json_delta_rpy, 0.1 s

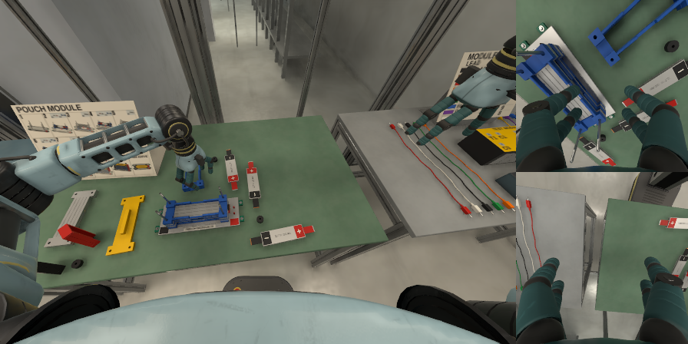R 449 -440 340, 0 0 -100, -25 97 0, 112, tips 19 -66 131, 19 66 131, -19 66 131, -19 -66 131. L 452 200 134, -2 1 -100, 89 -45 -2, 59, tips 19 38 131, 19 -37 131, -19 -38 131, -19 38 131. Base. Head 0 54. Camera 126 -1 620, 58 0 -81, 0 -100 0

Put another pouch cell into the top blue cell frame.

{"left": {"position": {"x": 10.2, "y": -5.8, "z": -5.3}, "rotation": {"roll": 0.0, "pitch": -0.2, "yaw": -3.9}, "grip": 0.54}}
